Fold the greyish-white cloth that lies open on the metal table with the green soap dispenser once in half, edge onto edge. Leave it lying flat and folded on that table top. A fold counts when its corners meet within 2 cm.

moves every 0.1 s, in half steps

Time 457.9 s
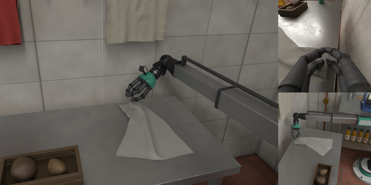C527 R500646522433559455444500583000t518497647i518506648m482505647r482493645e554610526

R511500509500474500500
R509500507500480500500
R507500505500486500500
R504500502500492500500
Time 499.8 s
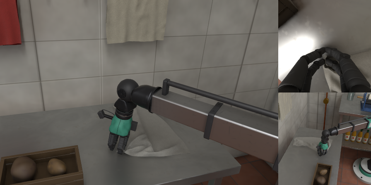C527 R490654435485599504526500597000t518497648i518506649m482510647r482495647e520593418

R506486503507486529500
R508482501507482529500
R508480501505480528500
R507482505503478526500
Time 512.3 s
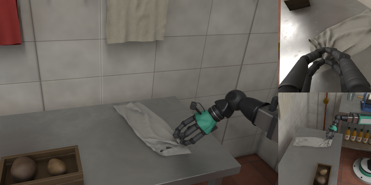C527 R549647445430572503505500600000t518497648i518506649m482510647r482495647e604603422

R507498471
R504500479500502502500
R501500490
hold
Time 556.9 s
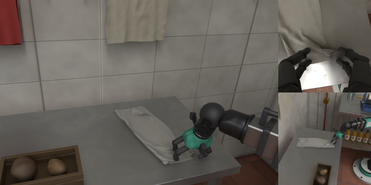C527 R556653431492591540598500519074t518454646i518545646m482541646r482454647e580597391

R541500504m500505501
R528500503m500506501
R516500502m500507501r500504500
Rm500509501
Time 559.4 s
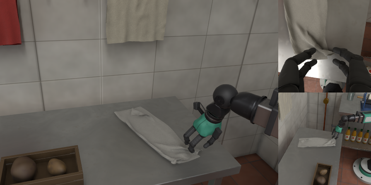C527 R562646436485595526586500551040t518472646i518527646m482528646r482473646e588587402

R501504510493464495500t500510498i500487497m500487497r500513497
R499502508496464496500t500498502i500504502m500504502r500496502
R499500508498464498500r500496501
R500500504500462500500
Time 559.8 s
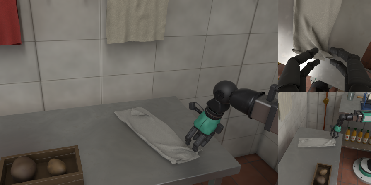C527 R562646438481597518569500572032t518475647i518523646m482524646r482477646e590587407

R500500504500462502500
R500498504502464502500
R500496504502464504500
R502496504503464506500
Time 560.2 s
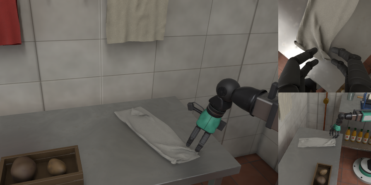C527 R562646438475596513546500589036t518474647i518525647m482526647r482474646e593587411

R504496504503464508500
R502494502503464510500
R504494502503466510500
R504492502503466512500
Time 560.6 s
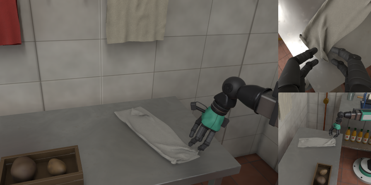C527 R562645439466594507520500598036t518474647i518525647m482526647r482474646e598587414

R504490502503466514500
R504488502502466516500
R504486500500468516500
R504488500500474514500
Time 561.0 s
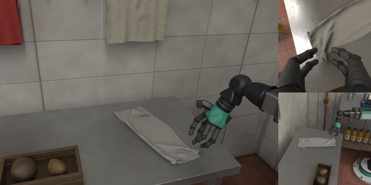C527 R563642438455589498494500600036t518474647i518525647m482526647r482474646e604587419

R502490500499482510500
R500494500499490506500
hold
hold
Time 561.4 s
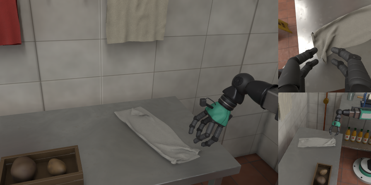C527 R563640438450587493485500599036t518474647i518525647m482526647r482474646e606587421

R500502502
R500512502e500512500
R500526500e502526498
R500540500e500536498
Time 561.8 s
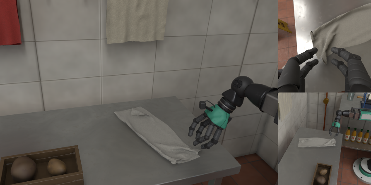C527 R563644438451587493485500599036t518474647i518525647m482526647r482474646e606590421

R500544500e500542498
R500540500e502540498
R500526500e502526498
hold
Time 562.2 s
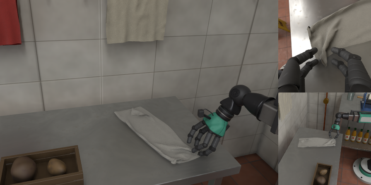C527 R563652438450587493485500599036t518474647i518525647m482526647r482474646e606598421

hold
hold
hold
Rt500505500i500496500m500496500r500503501
R498500498t500506500i500495500m500495500r500505501
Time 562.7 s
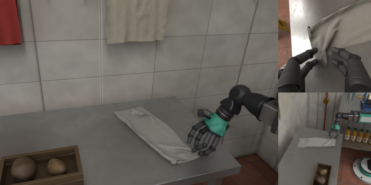C527 R563651438451587493485500599032t518477647i518524647m482524647r482475647e606598421

Rt500506500i500494500m500494500r500505500
Rt500506500i500494500m500494500r500506500
Rt500506500i500494500m500494500r500507500
Rt500506500i500494500m500494500r500506500
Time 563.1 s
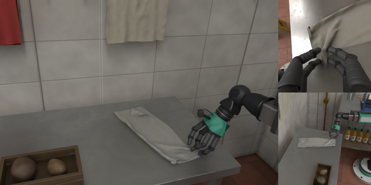C527 R563651438451587493485500599017t518484647i518517647m482517647r482482647e605598421

Rt500506500i500494500m500494500r500506500
Rt500506500i500494500m500494500r500507500
Rt500506500i500494500m500494500r500506500
Rt500506500i500494500m500494500r500507500
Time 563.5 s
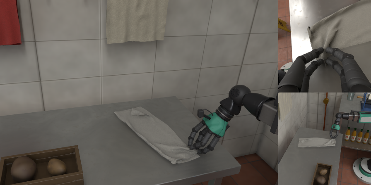C527 R563651438451587493485500599004t518491647i518511647m482511647r482489647e605598421

Rt500506499i500494499m500494499r500507499
Rt500506499i500494499m500494499r500507499
Rt500506499i500494499m500494499r500507499
Rm500494499r500507499
Ri500492499m500495499r500504498
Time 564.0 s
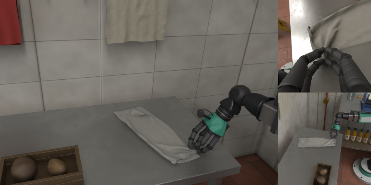C527 R563651438451587493485500599000t518496648i518508649m482508648r482492649e605598421

Rt500506498i500492497m500492497r500509496
Rt500514492i500479489m500479489r500522488
Rt500524485i500467478m500467479r500535478
Rt500530480i500460470m500459470r500543469
Rt500529481i500460470
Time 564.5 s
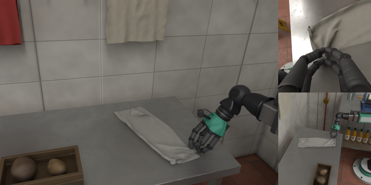C527 R563651438450587493485500599000t518497647i518507648m482506647r482494648e605598421

hold
hold
Rm500461472
Rr500540470
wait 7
R492488497499500512500
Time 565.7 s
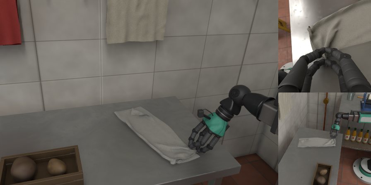C527 R563651438450587493485500599000t518497647i518507648m482506647r482495647e605598421

R481474492496500523500
R472462487495500531500
R462452484496500537500
R454446481496500539500
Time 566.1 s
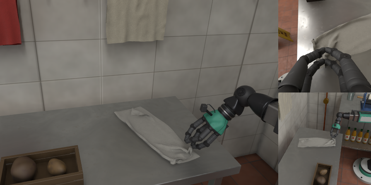C527 R556643436433573491486499599000t518497647i518507648m482506647r482495647e609598419

R446442482494500537500
R440444480494500535500
R434448481495500531500
R425458480498500522500
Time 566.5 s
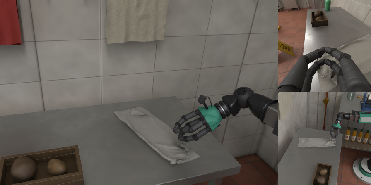C527 R542631431416553488486500599000t518497647i518507648m482505646r482496647e606598417

R419472481498500516500
R415482481499500510500t500498500i500498499m500500501r500499500
R418490485499500506500t500497499i500499499m500501500
R432492487r500499499
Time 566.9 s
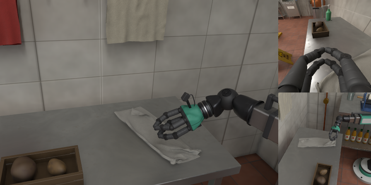C527 R524626427412546487486500599000t518494647i518507648m482506647r482493648e593598415

R453496491500500502500t500505496i500490495m500492495r500509495
R475498495t500504498i500493497m500494497r500506497
hold
R500498500
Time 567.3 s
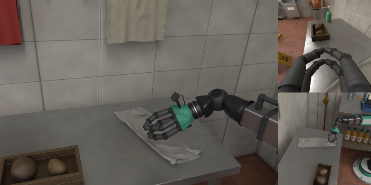C527 R517626425412545487486500599000t518494646i518506647m482506646r482494647e587598414

Ri500495498
R506500501t500503499m500496498
R531506509500500496500t500496500i500502499m500503500r500498499
R562514515501500492500t500484500i500515500m500516500r500484500
R585520523503500488500t500479500i500524500m500523500r500476500
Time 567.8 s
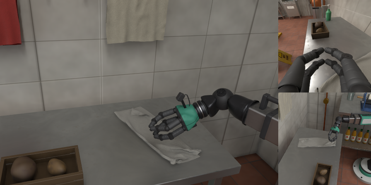C527 R524627427413548488486500599005t518489646i518509646m482510646r482490646e593598415

R595528526502500484500t500481500m500521500
R597534526502500480500m500512500
R595538526503500475500
R593544526505500471500t500499500i500501500r500499500
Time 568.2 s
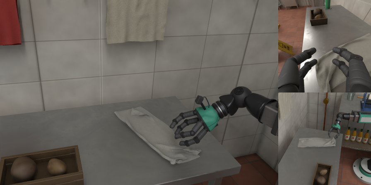C527 R546635433421560489486500599044t518470646i518530647m482530646r482470647e607598419

R587548525505500469500
R567542521503500474500t500501500
R544532515502500480500m500499500
R521518508501500488500i500499500r500501500
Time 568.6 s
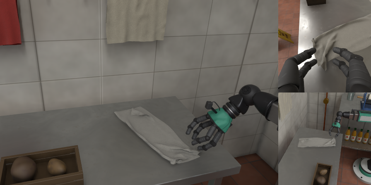C527 R560643438432573490486500599044t518470646i518530647m482530646r482470647e613598422

R506508501
hold
R500500500
R500498500
R500490500e500488498
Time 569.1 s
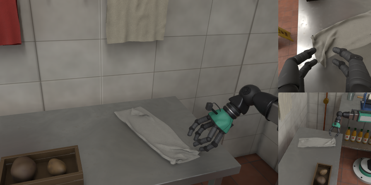C527 R562644438435575490486500599043t518471646i518529647m482529646r482471647e613598422

R500476500e498474498
R500466500e498464498
R500468500e500468498
R500482500e500482498
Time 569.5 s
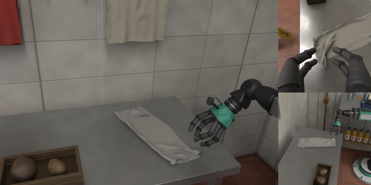C527 R562638438435575491486500599043t518471646i518529647m482529646r482471647e613592422

hold
hold
hold
hold
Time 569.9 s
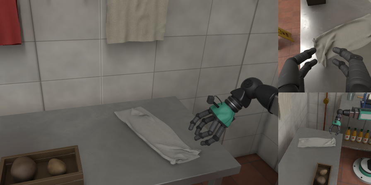C527 R562638438435575491486500599043t518471646i518529647m482529646r482471647e613591422

R496512498501504490500
R494526499504508479500
R492532497503512474500
R490534497503514470500
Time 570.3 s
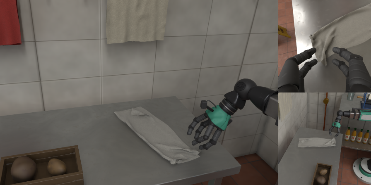C527 R561643438447585496493500600043t518471646i518529647m482529646r482471647e608591419

R488532497503514468500
R490528497501514468500
R492526497499512468500
R492522499499512468500
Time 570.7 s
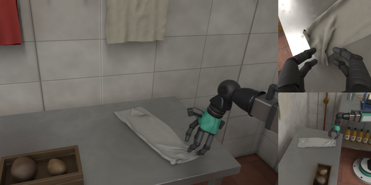C527 R560650437469595501503500600043t518471646i518529647m482529646r482471647e595591417

R492518499499512468500
R492514499499512468500
R492508499497510474500
R494504499498508482500
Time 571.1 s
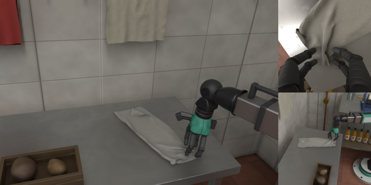C527 R559653437490600501511500599043t518471646i518529647m482529646r482471647e582591417

R497502488499504490500
R497500476
R495500470
R495500468
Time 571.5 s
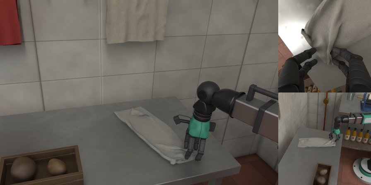C527 R558653432493600501512499599043t518471646i518529647m482529646r482471647e579591414

R495500472
R496500478
hold
R500500498
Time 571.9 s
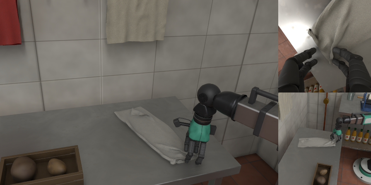C527 R557653428493600501512499599043t518471646i518529647m482529646r482471647e579591409

hold
hold
R499500490
R498500480
R499500472
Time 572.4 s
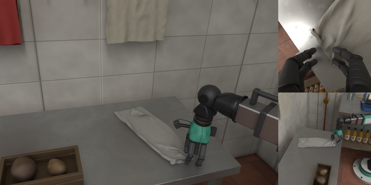C527 R557653425493600501512500599043t518471646i518529647m482529646r482471647e579591408

R499500470
R497500468
R497500468
R499500474
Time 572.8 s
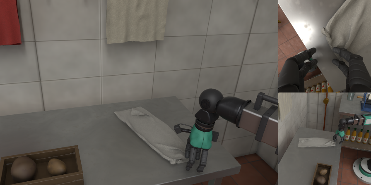C527 R557653419493600501512499599043t518471646i518529647m482529646r482471647e579591401

R498500482
R499500492
R500500498
hold
hold
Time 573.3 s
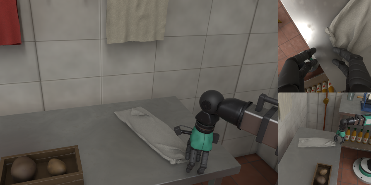C527 R556653417493600501512500599043t518471646i518529647m482529646r482471647e579591399

R500494500
R500482500e500482500
R500466500e500468500
R500458500e500458500
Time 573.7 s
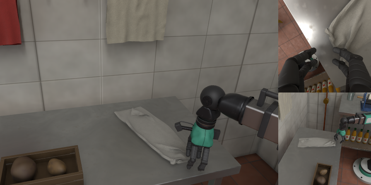C527 R556648417493600501512500599043t518471646i518529647m482529646r482471647e579587399

R500458500e500460500
R500472500e500472500
hold
R500500500
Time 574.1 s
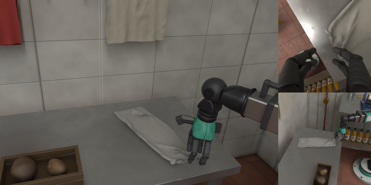C527 R556643417493600501512500599043t518471646i518529647m482529646r482471647e579581399

hold
hold
R507498523501494508500t500498500i500502500m500502500r500498500
R513494547502486518500t500490500i500510500m500510500r500489500
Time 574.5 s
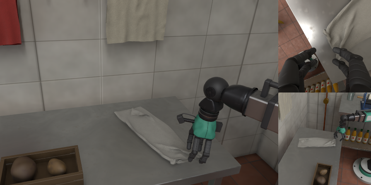C527 R557643420489599501509500600045t518469646i518530647m482530646r482470647e581581401

R519492564501482524500t500487500i500513500m500513500r500486500
R522490570501482526500i500511500m500511500r500489500
R519490562500484522500
R513490543502488516500
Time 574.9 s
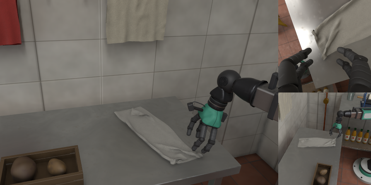C527 R561640434471596499496500600069t518458646i518542647m482542646r482458647e592581414

R504494522501494510500
R503498506
hold
hold
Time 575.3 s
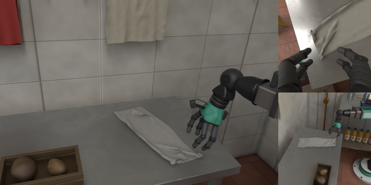C527 R561640436469595498494500600069t518457646i518542647m482542646r482457647e595581416

R478500524500492498500t500501500i500498500m500498500r500502500
R453500551500484498500t500509500i500488499m500488499r500512499
R437502569500478498500t500504500i500497500m500497500r500503500
R432500576500474500500t500508499i500490499m500490499r500510499
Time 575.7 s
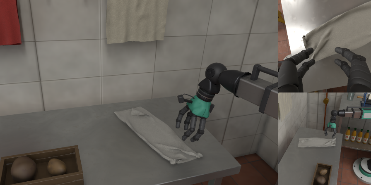C527 R551640447470595494481500598057t518463646i518536647m482536646r482464646e586581428

R428502582500474500500t500499500i500502500m500502500r500498500
R426502582502474498500
R426500582502474498500m500504501
R428500582500474500500
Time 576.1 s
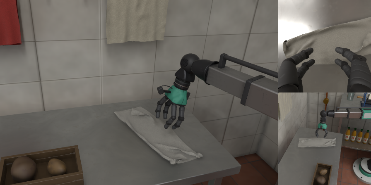C527 R534640465473596489461500592059t518462646i518537646m482537646r482463646e568581449

R430502582500472500500
R430502582502472500500
R428500582502474500500
R428500582500474498500
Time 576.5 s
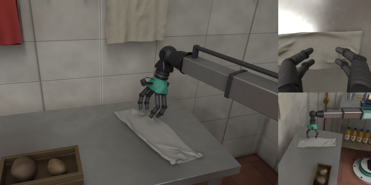C527 R518640483477596484443500582059t518462646i518537646m482538647r482463646e550581470

R428500582500474498500
R432502580502474500500
R445500564502480500500
R461500544500486500500
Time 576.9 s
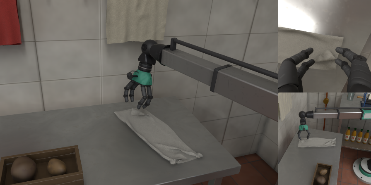C527 R505640499481596480429500571059t518462646i518537646m482538647r482463646e533581490

R480500522500492500500
R495500507
hold
hold
hold
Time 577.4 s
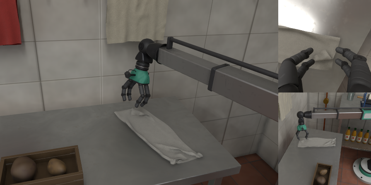C527 R503640500481596480428500569059t518462646i518537646m482538647r482463646e530581493

hold
R497502490502492500500t500508500i500492500m500492500r500508500
R496502478504484498500t500512500i500488500m500488500r500512500
R495504470504480496500t500512500i500488500m500488500r500512500
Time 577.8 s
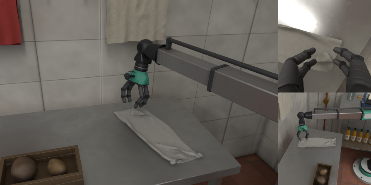C527 R503641497484597481423500563042t518471647i518529647m482530647r482470647e529581491

R495504468504478496500t500512500i500488500m500488500r500512500
R495502472504482498500t500503499i500496499m500495499r500504499
R496500480504486498500t500512497i500483495m500482495r500517495
R497500490502492500500t500504500i500496500m500495500r500504500
